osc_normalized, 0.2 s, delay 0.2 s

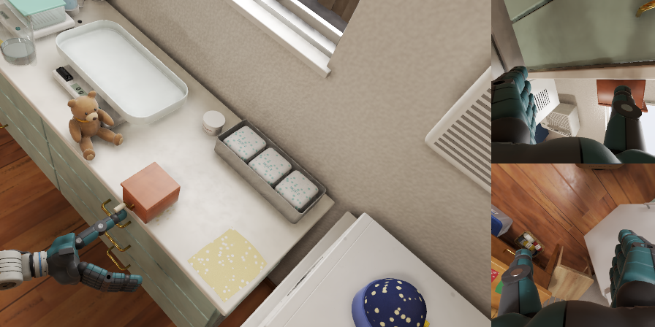R 662 -241 967, 0 0 -100, 0 100 0, 156, tips 0 -96 181, 43 93 184, 14 93 184, -14 93 184, -43 93 184. L 304 520 822, 94 31 -12, -30 94 14, 156, tips 0 96 181, 43 -93 183, 14 -93 183, -14 -93 183, -43 -93 183. Camera 376 95 1820, 21 59 -78, 97 -3 24

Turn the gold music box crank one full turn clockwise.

[0.000, 0.000, 0.000, 0.000, 0.000, 0.000, -1.00, 0.000, 0.000, 0.000, 0.000, 0.000, 0.000, 0.000, 0.000, 0.000, 0.000, 0.000, 0.000, 0.000, 0.000, 0.000, -0.024, 0.020, 0.072, 0.000, 0.000, 0.000, -1.00, 0.000, 0.000, 0.000, 0.000, 0.000, 0.000, 0.000, 0.000, 0.000, 0.000, 0.000, 0.000, 0.000, 0.000, 0.000]
